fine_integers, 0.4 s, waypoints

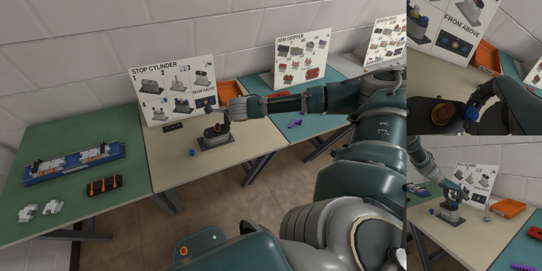R 511 -290 117, -1 -1 -100, 91 -42 -1, 19, tips 15 29 125, 24 62 126, 6 63 125, -10 40 59, -21 40 54. Base. Head -20 55. Camera 121 -30 673, 54 -19 -82, -34 -94 0
51084,-29047,11742,-26491,-16868,171,1857,1492,2884,12454,2384,6217,12582,619,6266,12506,-966,4001,5924,-2117,3979,5376,0,0,0,-3502,9582

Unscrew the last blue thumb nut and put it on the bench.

51074,-29162,11691,-19222,-24772,193,361,1606,4684,11942,2211,5257,12296,603,5503,12207,-970,4057,5758,-2121,4088,5142,0,-9,1,-3500,9583
